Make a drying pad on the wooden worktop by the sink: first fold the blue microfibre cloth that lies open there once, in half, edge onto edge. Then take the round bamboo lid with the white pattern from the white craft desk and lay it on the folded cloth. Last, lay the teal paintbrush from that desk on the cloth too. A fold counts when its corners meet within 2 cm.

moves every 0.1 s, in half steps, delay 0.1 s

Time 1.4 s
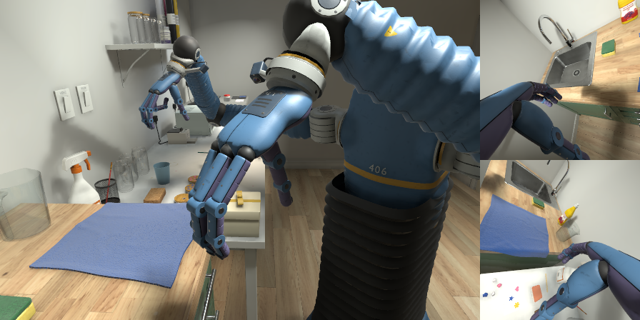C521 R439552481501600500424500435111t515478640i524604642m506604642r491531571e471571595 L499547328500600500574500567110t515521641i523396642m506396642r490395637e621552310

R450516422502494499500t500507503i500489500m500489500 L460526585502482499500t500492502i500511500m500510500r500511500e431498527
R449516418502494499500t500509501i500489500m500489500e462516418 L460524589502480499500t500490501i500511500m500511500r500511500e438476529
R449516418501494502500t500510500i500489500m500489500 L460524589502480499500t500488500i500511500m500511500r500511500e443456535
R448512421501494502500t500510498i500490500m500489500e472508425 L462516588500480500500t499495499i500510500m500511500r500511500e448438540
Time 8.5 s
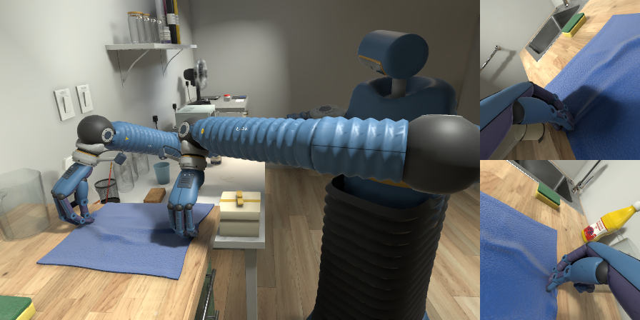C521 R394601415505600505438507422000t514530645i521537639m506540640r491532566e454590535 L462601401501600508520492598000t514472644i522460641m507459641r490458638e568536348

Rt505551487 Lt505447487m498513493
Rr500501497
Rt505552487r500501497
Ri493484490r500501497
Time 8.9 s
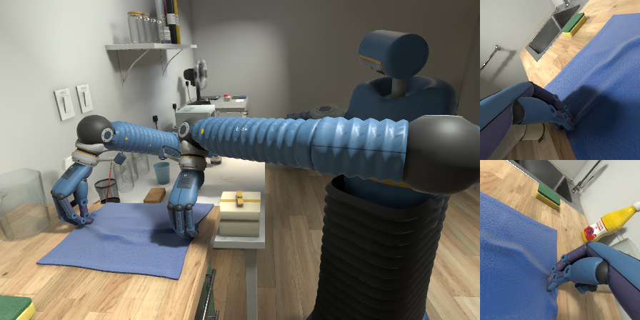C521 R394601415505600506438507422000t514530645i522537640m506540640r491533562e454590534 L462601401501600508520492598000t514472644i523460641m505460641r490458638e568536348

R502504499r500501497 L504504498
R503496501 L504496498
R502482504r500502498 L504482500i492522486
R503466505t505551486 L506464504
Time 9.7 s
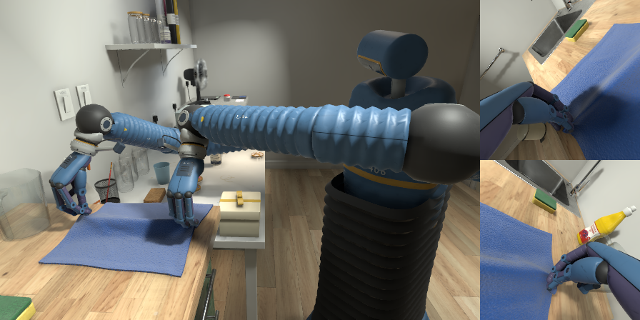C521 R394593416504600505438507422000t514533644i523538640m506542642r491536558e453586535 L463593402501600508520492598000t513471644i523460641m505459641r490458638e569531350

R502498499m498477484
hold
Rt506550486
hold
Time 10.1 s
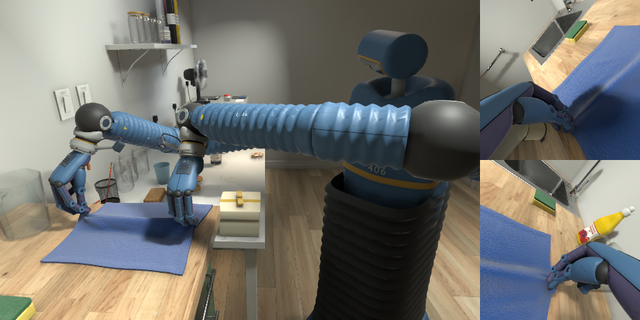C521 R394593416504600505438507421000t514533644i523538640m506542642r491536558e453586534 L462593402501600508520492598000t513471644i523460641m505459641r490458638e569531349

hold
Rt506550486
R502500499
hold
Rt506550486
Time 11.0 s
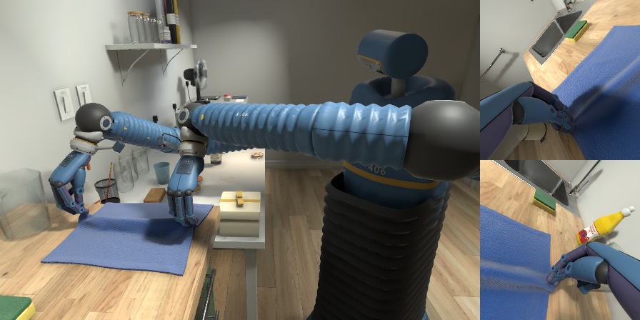C521 R394593416504600505438507422000t515545643i523539641m506542643r491536558e453586535 L463593402501600508520492598000t513471644i523460641m505459641r490458638e569531349

Rr500497506
Ri500505501r500497508
Rt500493500m499500500r500498508
Rt500503499i499497499m499496498r500501498
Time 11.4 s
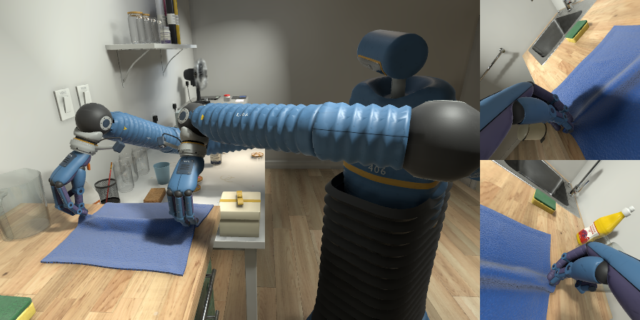C521 R394593416504600505438507422000t515541643i524544642m506545642r491532565e453587535 L463593402501600508520492598000t513471644i523460641m505459641r490458638e569531349

Rt499500500i500498500m499497499r500501496
Rt499491500i502503501m500501501
Rt499490500i502504502m500502502r501500500
Rr500499504
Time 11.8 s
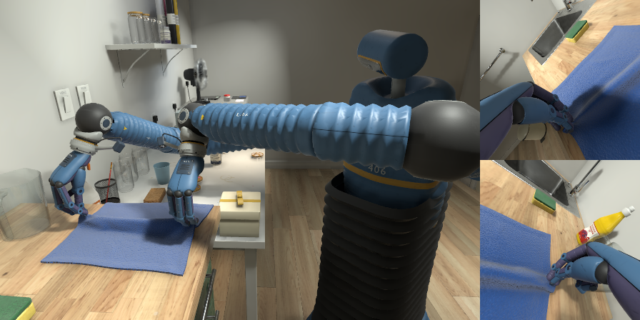C521 R394594416504600505438507422000t514541643i525543642m505545642r491533562e453587535 L463593402501600508520492598000t513471644i523460641m505459641r490458638e569531349

Rt500491500m499502502r500499505
Rm499502501r500499505
Rt499500499i499497499m499499499r500499503
Rt501519497i496490495m500490494r500499500
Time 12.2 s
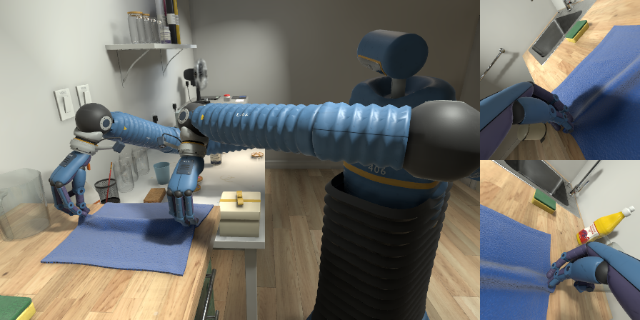C521 R394594416504600505438507422000t515536643i526546643m504546644r491532568e453587535 L463593402501600508520492598000t513471644i523460641m505459641r490458638e569531349

Rt502532493i495485492m500485491r500501497
Rt500499500i499499499m501499499r500501496
Rt500486501i500504502m503506503r500501499
Rm502510505r500499502
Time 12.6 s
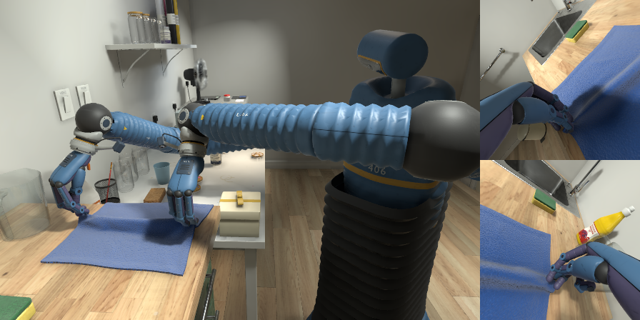C521 R394594416504600505438507422000t514550641i525540640m503539639r491533565e453587535 L463593402501600508520492598000t513471644i523460641m505459641r490458638e569531349

Rr500499504
hold
Rt498484500i501502501m500506503r500500503
hold
Rt497485500
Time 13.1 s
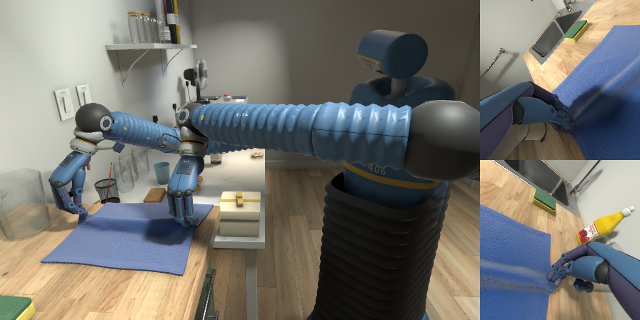C521 R394594416504600505438507422000t516548642i525543642m505540640r491532570e453587535 L463593402501600508520492598000t513471644i523460641m505459641r490458638e569531349

Rt497485500i502503501
Ri502503502m500506504
Rt496485500
Rm499506504
hold
hold
Ri501502501
hold
hold
hold
Rt497486500
Rt497487499
hold
Rt497487499
hold
hold
hold
hold
hold
Rm499506503
Rm499506504
hold
Rt498486499
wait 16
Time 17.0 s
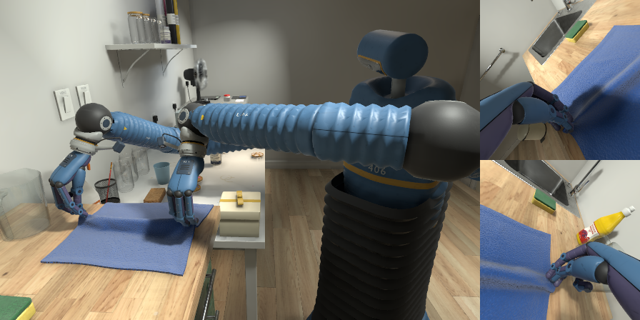C521 R394594416504600505438507422000t515546642i527545644m504542642r491532570e453587535 L463593402501600508520492598000t513471644i523460641m505459641r490458638e569531349

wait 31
Rt497486499
hold
Rm499504502
R504494500i501502500m499505502
R506494499t498490499i500499500m499503502
R506496499t498489499i501502500m499505502
R508496498t498492498i500499500m500501501
R508496498t498488499i500502500m500504501
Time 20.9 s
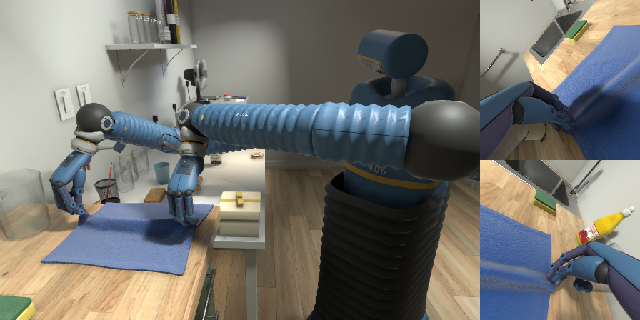C521 R394594416504600505438507421000t515546641i528546644m503544643r491532570e453587535 L463593402501600508520492598000t513471644i523460641m505459641r490458638e569531349

R508496498t498491499i499498500m500500501
R508496498t497487499i499501499m500503500
R510496498t498491499i499498500m500500501
R510496498t498487499i499502499m500503500
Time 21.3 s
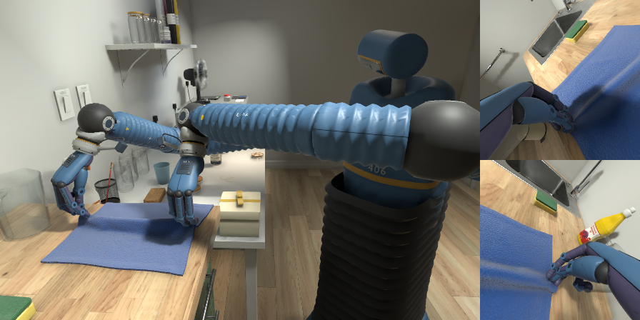C521 R395594416504600505438507422000t515547641i527546644m503545643r491532570e453587535 L463593402501600508520492598000t513471644i523460641m505459641r490458638e569531349

R509496500t498491499i500498500m500499501
R509496500t498487499i500502499m500503500
R508500498t498484500i499505500m500507501
R507512497t498480500i500509500m499510500
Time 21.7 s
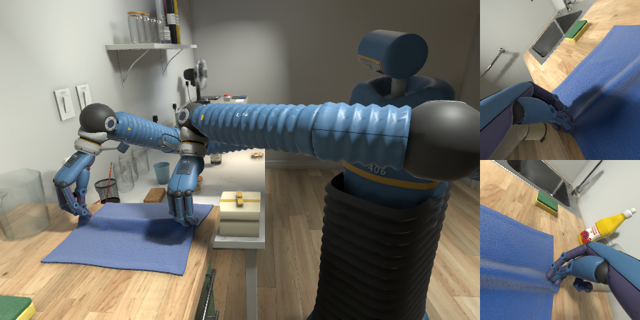C521 R397594416504600505438507422000t515547641i527546643m503546643r491532570e453587535 L463593402501600508520492598000t513471644i523460641m505459641r490458638e569531349

R505524497t498477500i499511500m499512501
R504530500t499478500i500511500m500512500
R503528501t499479500i499511500m501511500
R503520501i499508499m502508499
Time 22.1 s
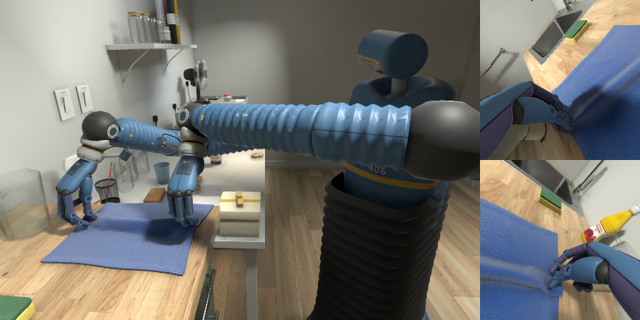C521 R397600415504600505438507422015t514531644i526560643m502560644r491532570e454589536 L463594402501600508520492598000t513471644i523460641m505459641r490458638e569531349

R504512500t500488499i498505499m502505499
R504510498t500489499i499505500m503505500
Rt501488499i499505501m503505501
Rt501487499
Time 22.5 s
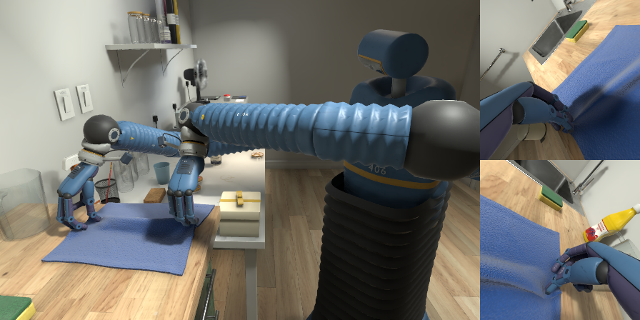C521 R397601415504600505438507421026t514523644i524563641m506564641r491532570e454590537 L463593402501600508520492598000t513471644i523460641m505459641r490458638e569531349

Rt502487500i499505501m502504501 L502496499
Rt501488500i500505501m502504501
Rt501488499i500506501m501505501
hold
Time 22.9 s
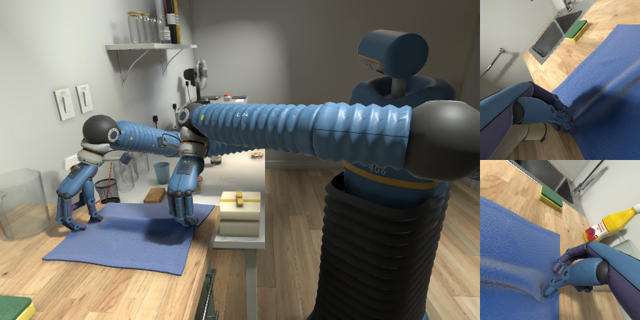C521 R397601415504600505438507421032t515518645i523565641m508565641r491532570e454590537 L463593402501600508520492598000t513471644i523460641m505459641r490458638e569531349

Rt500494499i501503501m499502501
R504508498t500510501i501497500m498495499r500500498
R504508494t501525500i500490498m498489497r500500496
R501508488t502542496i498484494m499483493
R498508481t503541495i498485495m499486494r500501496
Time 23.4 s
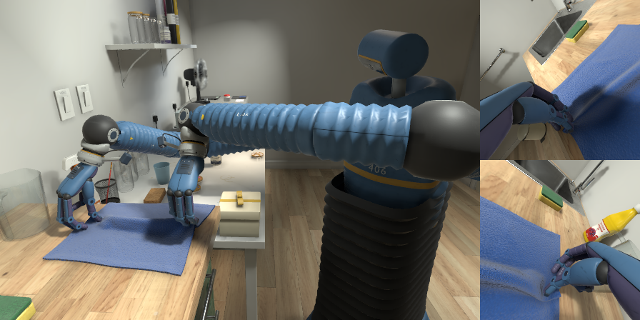C521 R397601415504600506438507422018t514525645i523558640m506558639r491532567e454590536 L463593402501600508520492598000t513471644i523460641m505459641r490458638e569531349

R498508477t503526496i499492497m500493497
R497508475t502502500i500501501m500502502r500500501
R498508477t501485501i501508504m501509505r500499505
R498506481t500478500i502511504m500512505r500499506
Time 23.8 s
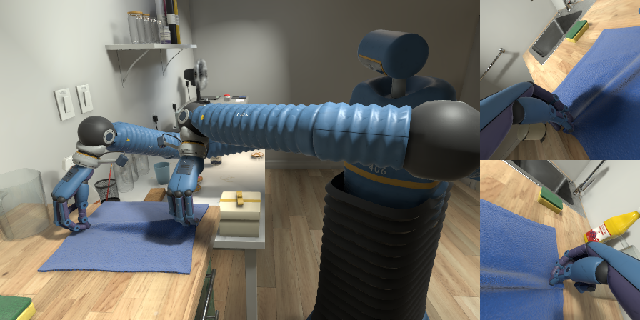C521 R396601410505600506438507422000t514540644i522553638m506552637r491532566e454590532 L463593402501600508520492598000t513471644i523460641m505459641r490458638e569531349

R501506488t501479500m500510504
R503506497t502482499i501505501
Rt502486499i500504501
R503506501t501487499i500505501m500503501
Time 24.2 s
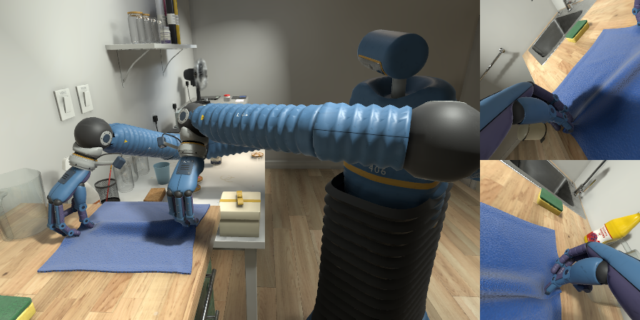C521 R396601408504600505439507421024t515522645i523560641m506561641r491531571e453589530 L463593401501600508520492598000t513471644i523460641m505459641r490458638e569531349

Rt501488499i501505502
Rt500490499i501505502m501504502
hold
R503504501t500490499i501508502m501506502
R503496501i501509501m500507501
R503486501t499490498i501509501m500508501
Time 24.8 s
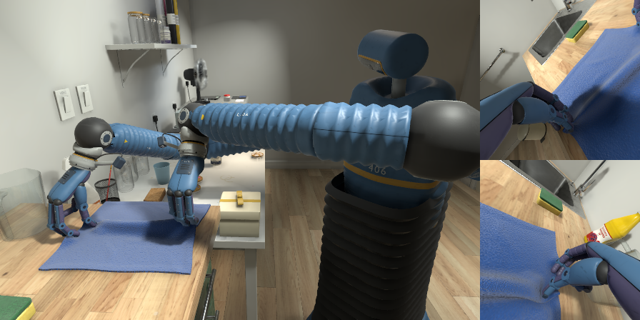C521 R396601408504600505438507422035t516515645i524564642m507565642r491531571e453589529 L463593402501600508520492598000t513471644i523460641m505459641r490458638e569531349

R503472501t499491498i501510501m500508501
R503460503t499493498i500508500
R506464508t499499500i499500500m500500499
R506476513500498500500t499501500i499498499m500499499
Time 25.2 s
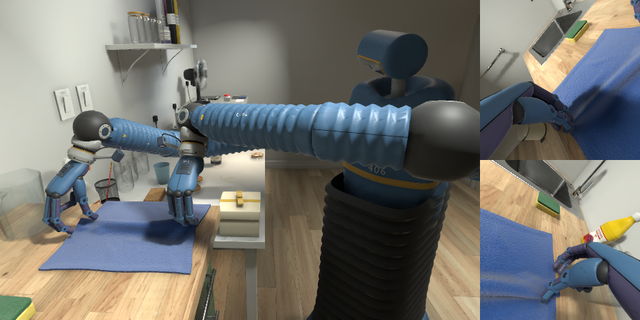C521 R396595409504600505438507422050t515509644i524575643m507572643r491531571e453587529 L463593402501600508520492598000t513471644i523460641m505459641r490458638e569531349

R505486515500496500500t499502500
R503488516t500501500i500501500m500502500
R504490518500498500500
R506490517500496500500t500499500i500501500
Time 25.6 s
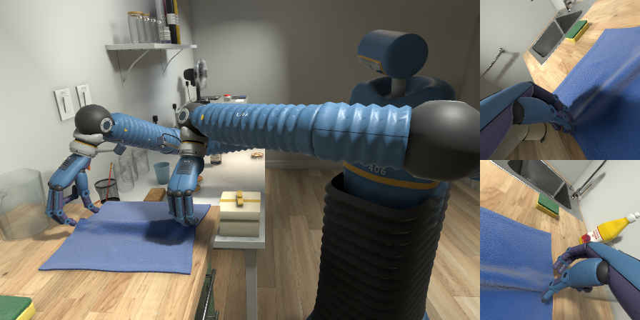C521 R396594412504600505440507420047t515511644i524572642m507572642r491531571e453586531 L463593402501600508520492598000t513471644i523460641m505459641r490458638e569531349

R506492513
R504492509
R503494505
hold
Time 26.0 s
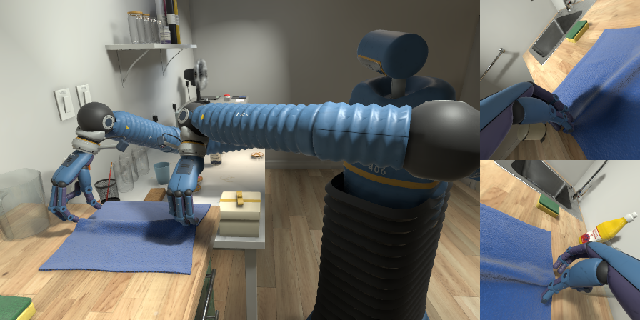C521 R396593415504600505441507419049t515510644i524573642m507573642r491531571e453586534 L463593402501600508520492598000t513471644i523460641m505459641r490458638e569531349

hold
R506484489494500505500
R510474478489506510500
R509480482493536508500
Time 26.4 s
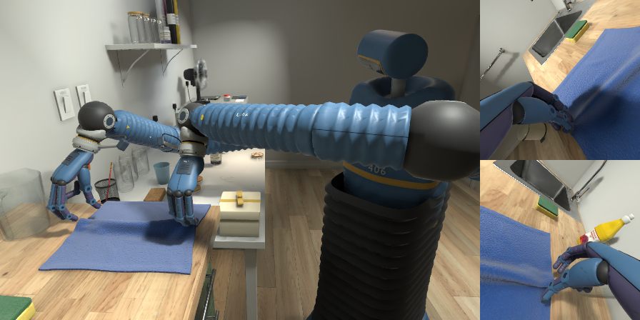C521 R397591413502600503441503419049t515510644i524573642m507573642r491531571e453586534 L463593402501600508520492598000t513471644i523460641m505459641r490458638e569531349

R506490493497568503500e499504478
R504496498499586503500
R504498498501590502500
R504494498501590502500
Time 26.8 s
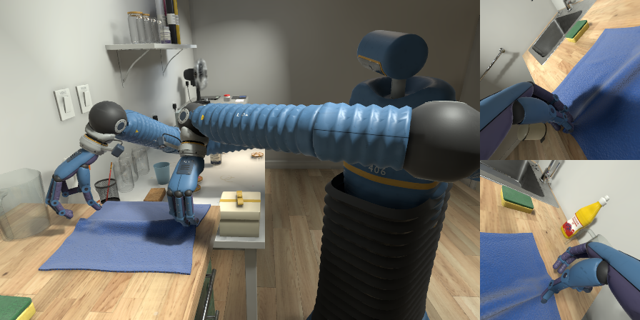C521 R397590411500600500410500456049t515510644i524573642m507573642r491531571e453586532 L463593402501600508520492598000t513471644i523460641m505459641r490458638e569531349

R504494498502590499500e498464444
R505496497502590499500e496430449
R504494498503590501500e498408448
R503496501503590501500e502408442
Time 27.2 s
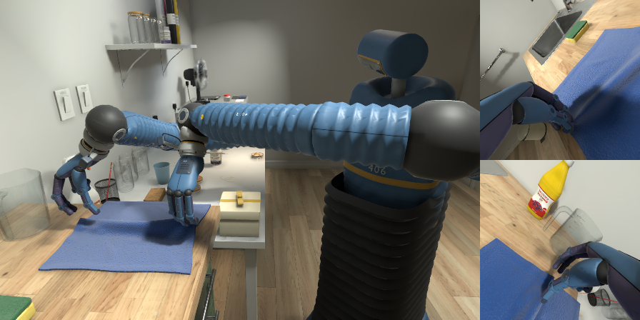C521 R397590411501600499402501520049t515510644i524573642m507573642r491531571e452577522 L463593402501600508520492598000t513471644i523460641m505459641r490458638e569531349

R502494499503588501500e508404437
R502496499503580501500e514388436
R503492501502572499500e521378442
R503490503500570500500e530380436 Le493510503
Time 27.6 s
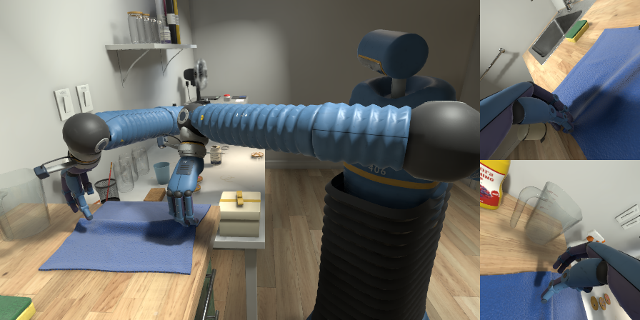C521 R397590411500600500435500576049t515510644i524573642m507573642r491531571e455548509 L463593401501600508520492598000t513471644i523460641m505459641r490458638e569530350

R503496501500578500500e538394416
R502490499500586500500e548398399
R503494501502590499500e554424389
R503498501500576500500e544456405
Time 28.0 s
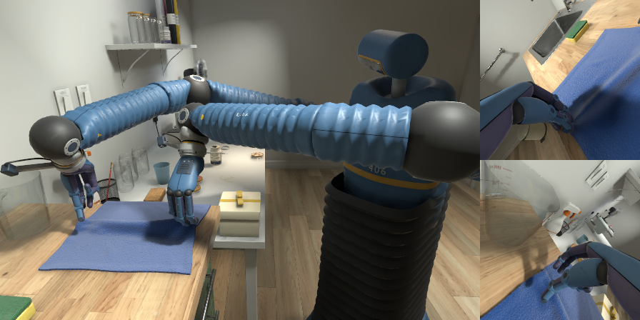C521 R397590411501600500482500598049t515510644i524573642m507573642r491531571e461531497 L463593402501600508520492598000t513471644i523460641m505459641r490458638e569531349

R503506501498542501500
R503524503496512500500
R503538503496500500500
R504542498496500500500 L503496501
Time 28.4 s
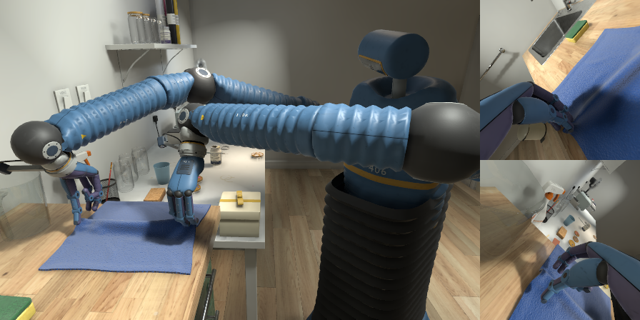C521 R397594411500600498509502600049t515510644i524573642m507573642r491531571e466525488 L463593402501600508520492598000t513471644i523460641m505459641r490458638e569531350

R506536493
R503526492498500501500
R502516495e499520478
R504508498e501514484
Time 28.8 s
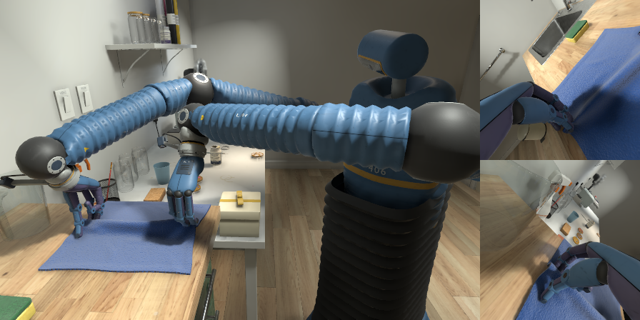C521 R397601410500600496509504600049t514510644i523573642m507573642r491531571e465528488 L463593402501600508520492598000t513471644i523460641m505459641r490458638e569531349

hold
Rm499500500 L502498499
Rm499500501
hold
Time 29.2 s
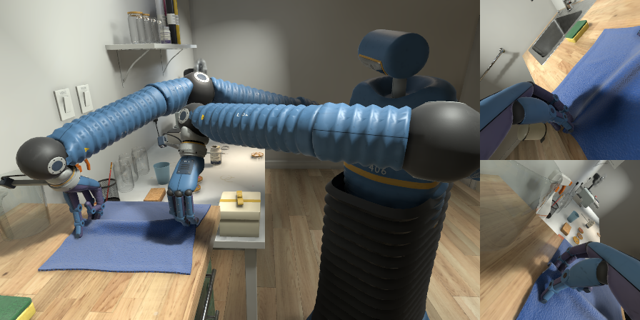C521 R397601410500600496509504600048t515509644i523573642m506573641r491531571e465528488 L463593402501600508520492598000t513471644i523460641m505459641r490458638e569531350

Rt500501500
Rt500505500i500497500m500496500
Ri500496500m500495500
Rt500505500
R503506501t500505500i500496500m500496500
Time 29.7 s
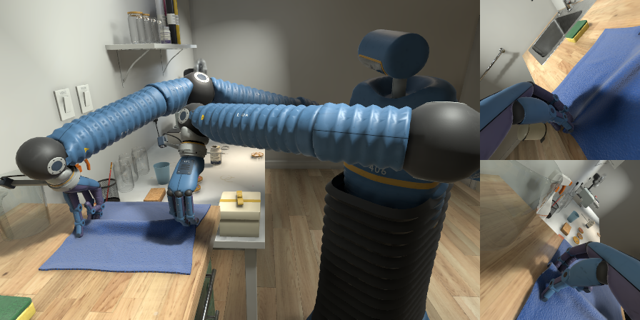C521 R397601410500600496509504600042t515513644i523570642m506569642r491531571e465528488 L463593402501600508520492598000t513471644i523460641m505459641r490458638e569531350

Rt500505500m500496500
Rt500505501i501497501m500496501
Rt501505500i501497501m500496501
Ri500497500m500496500
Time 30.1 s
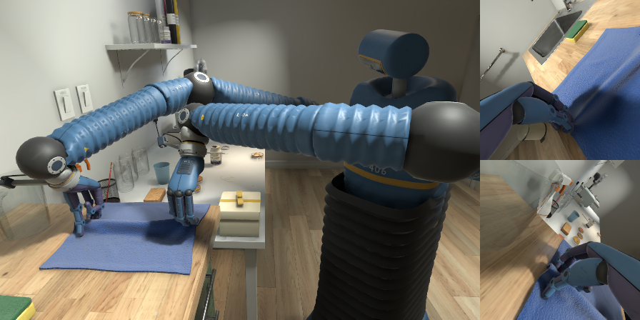C521 R397601410500600495509505599035t514515644i523565642m506564642r491531571e465528488 L463593402501600508520492598000t513471644i523460641m505459641r490458638e569531350

Ri500496500m500495500
Rt500505500i500496500m500495500
Rt500505500m500496500
Rt501500500i500497501m500495500
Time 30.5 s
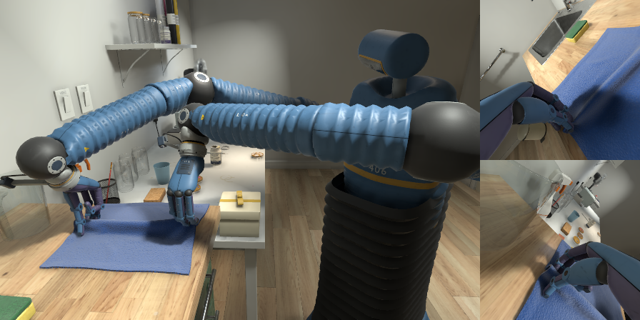C521 R397601410500600495509505599026t514518644i523560642m506558642r491531571e465528488 L463593402501600508520492598000t513471644i523460641m505459641r490458638e569531350

Rt501499500i500497501m500495500
Ri500496500
Ri500496500m500495500
Ri500496500m500495500
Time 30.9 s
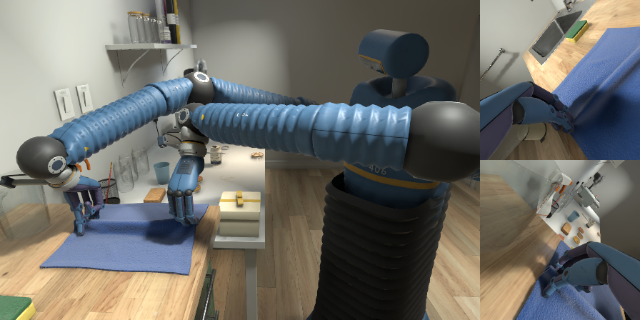C521 R397601410500600495509505599021t514518644i523555642m506553642r491531571e465528488 L463593402501600508520492598000t513471644i523460641m505459641r490458638e569531350

Ri500496500m500495500
Ri501496500m500495500
Ri501496500m500495500
Ri500497501m500495500
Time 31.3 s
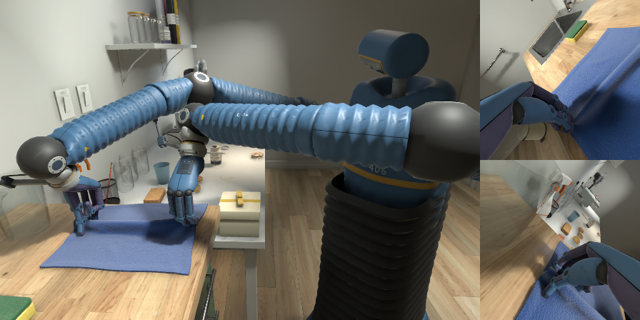C521 R397601410500600495509505599015t514518644i524549641m506546642r491531571e465528488 L463593402501600508520492598000t513471644i523460641m505459641r490458638e569531350

Ri500496501m500495500
Ri500496501
Ri500495500
Rt501506501i499498499m500497499r500500499
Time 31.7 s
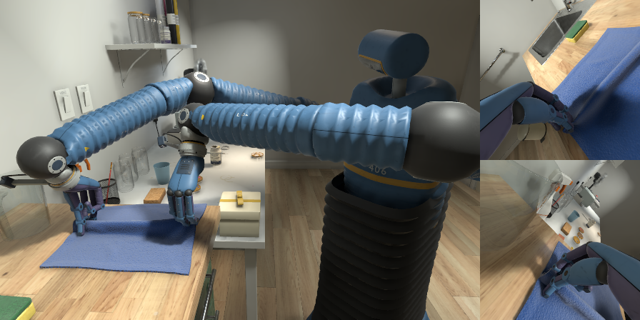C521 R397601410500600495509505599010t514518644i524544642m506542642r491531571e465528488 L463593402501600508520492598000t513471644i523460641m505459641r490458638e569531350

Rt502527500i497491495m499489494r500500497
Rt503546495i495485490m498482488r500500496
Rt504555491i494482489m497480486r500500496
Rt504554490r500501496
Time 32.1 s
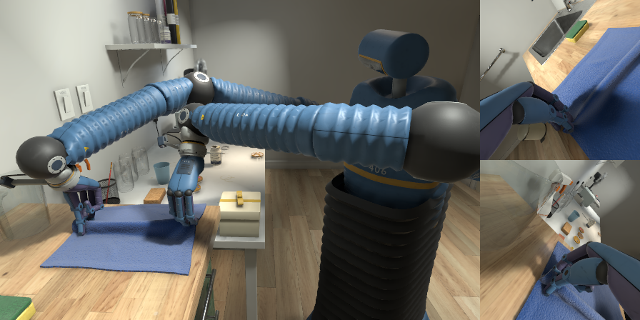C521 R397601410500600495509505599003t513522645i520541640m506539641r491532567e465528488 L463593402501600508520492598000t513471644i523460641m505459641r490458638e569531350

Ri496482489r500501496
Rt505552489r500501496
Ri494482489m498480486r500501497
Rt505552489r500501497
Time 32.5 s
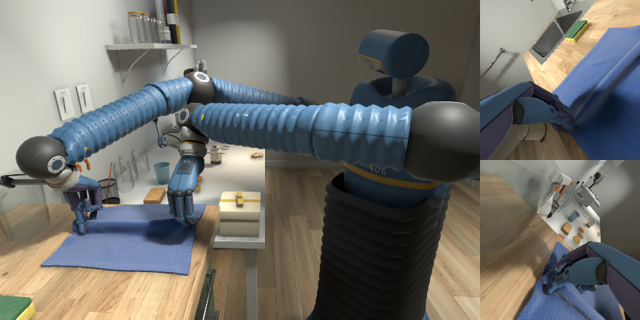C521 R397601410500600495509505599001t513524645i523540640m506540641r491533562e465528488 L463593402501600508520492598000t513471644i523460641m505459641r490458638e569531350

Rr500501497
R503504503t505553489i493481489r500501497
R503496503r500502498
R503486501
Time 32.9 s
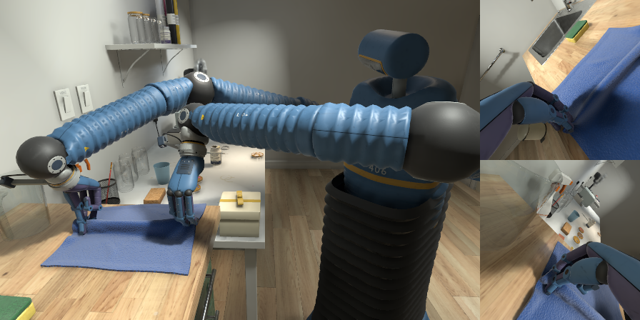C521 R397601410500600495509505599001t513524644i523540641m506540641r491534559e465528488 L463593402501600508520492598000t513471644i523460641m505459641r490458638e569531350

R503470501
R504460500
R506464499
R504476500
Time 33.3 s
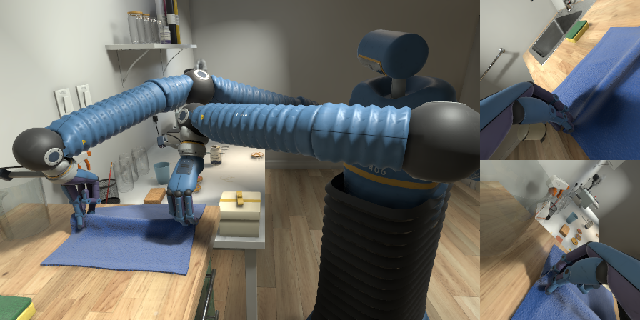C521 R397596410500600496509504600001t513524645i523540641m506540641r491536558e466526488 L463593402501600508520492598000t513471644i523460641m505459641r490458638e569531350

hold
R503494501
hold
hold
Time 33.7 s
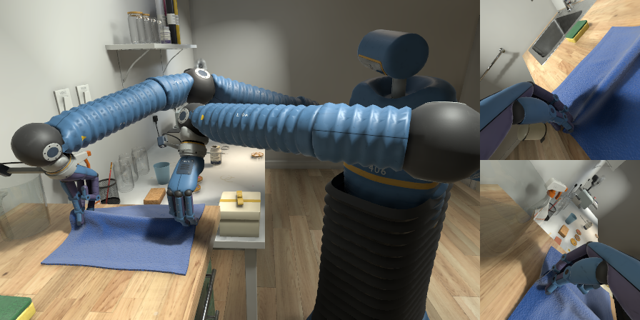C521 R397594410500600496509504600001t513524645i523540641m506540641r491536558e466525488 L463593402501600508520492598000t513471644i523460641m505459641r490458638e569531350

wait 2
R504488505 L503488505
R504478514498500501500 L503476512500498500500
R505462526495500504500 L504456522500496500500
R508448536494500505500 L504442529500494500500e490454535
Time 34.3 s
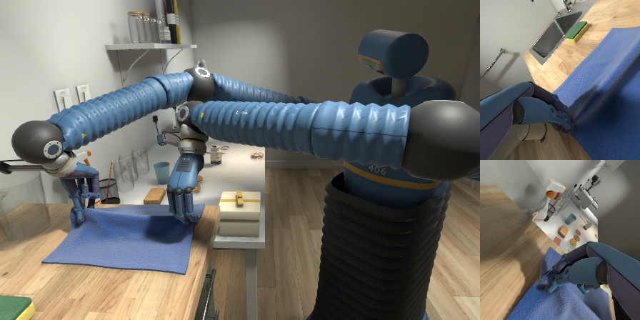C521 R397591412499600495509505600001t513524645i523540641m506540641r491536558e466522493 L463590403501600508520492598000t513471644i523460641m505459641r490458638e568529351

R509440542494500505500 L505432535498494501500e494434545
R509438542495500503500 L506426537498494501500e492442545
R508440545496500502500e503474540 L506432541500496500500e490454544
R507444548496500502500e504474542 L507438543502496499500e493444552
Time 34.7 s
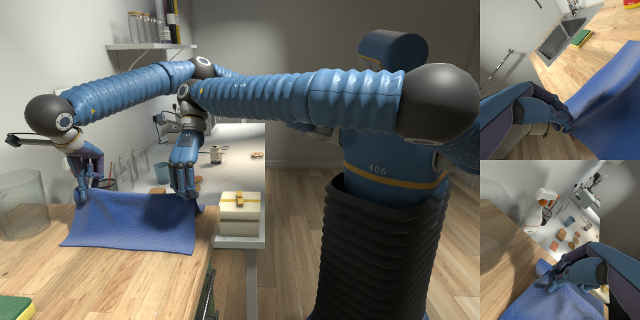C521 R398580420496600491509509599001t513524645i523540641m506540641r491536558e466514505 L463577411501600507515493599000t513471644i523460641m505459641r490458638e568516360

R508444551 L507440549e492446554
R508448556 L508442556
R507448554 L507442554
R508454551 L507450549
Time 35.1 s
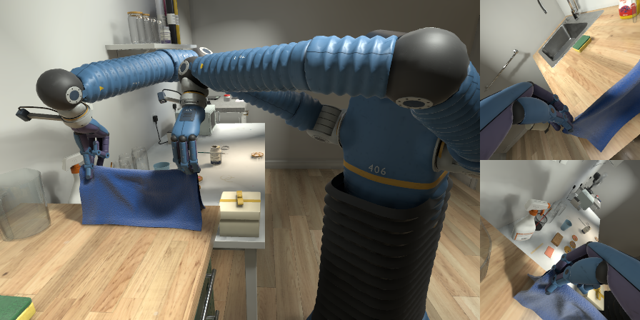C521 R399570430495599489508511599001t513524645i523540641m506540641r491536558e467509514 L464566420501600507514493599000t513471644i523460641m505459641r490458638e568507367

R507464539 L506460537
R505476524 L506472523
R504486509 L504486509
L503494503500500500500
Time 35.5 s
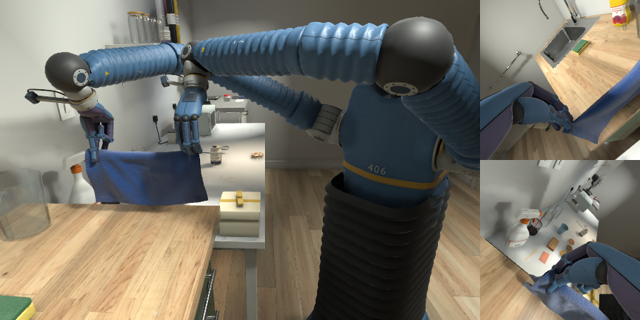C521 R399563438495599489508511599001t513524645i523540641m506540641r491536558e468506522 L465558428501600507514493599000t513471644i523460641m505459641r490458638e567503372

hold
hold
hold
hold
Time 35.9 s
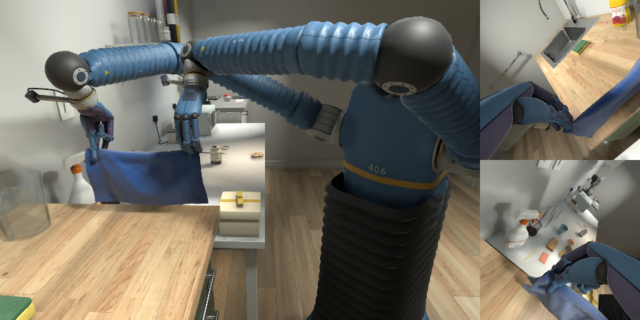C521 R399563438496599490508511599001t513524645i523540641m506540641r491536558e468506522 L465558429501600507514493599000t513471644i523460641m505459641r490458638e567503373

R504496500
hold
hold
hold
